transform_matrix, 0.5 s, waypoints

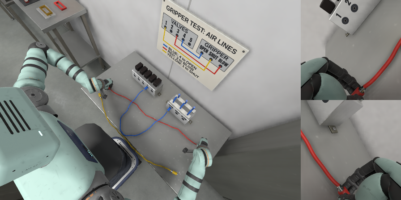R 508 -383 27, 3 -15 -99, 98 21 0, 8, tips 13 27 104, 18 48 105, 5 48 105. L 372 283 28, -3 15 -99, -98 -20 0, 8, tips 12 -26 104, 18 -46 106, 6 -48 105. Base. Camera 199 -226 882, 33 27 -91, 71 -71 5
right matrix: -0.212 0.977 0.033 0.508 0.965 0.215 -0.153 -0.383 -0.156 -0.001 -0.988 0.027; gripper: 0.008; thumb: 0.013 0.027 0.104; index: 0.018 0.048 0.105; middle: 0.005 0.048 0.105
left matrix: 0.202 -0.979 -0.034 0.372 -0.967 -0.205 0.151 0.283 -0.155 0.002 -0.988 0.028; gripper: 0.008; thumb: 0.012 -0.026 0.104; index: 0.018 -0.046 0.106; middle: 0.006 -0.048 0.105
base: 0.000 0.000 0.000

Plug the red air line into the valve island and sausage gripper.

right matrix: -0.319 0.947 0.049 0.507 0.935 0.322 -0.150 -0.368 -0.158 -0.001 -0.988 0.053; gripper: 0.000; thumb: 0.018 0.062 0.087; index: 0.016 0.026 0.094; middle: 0.004 0.036 0.099
left matrix: 0.051 -0.999 -0.011 0.387 -0.986 -0.052 0.156 0.275 -0.157 0.003 -0.988 0.055; gripper: 0.000; thumb: 0.018 -0.060 0.086; index: 0.016 -0.023 0.093; middle: 0.004 -0.036 0.099
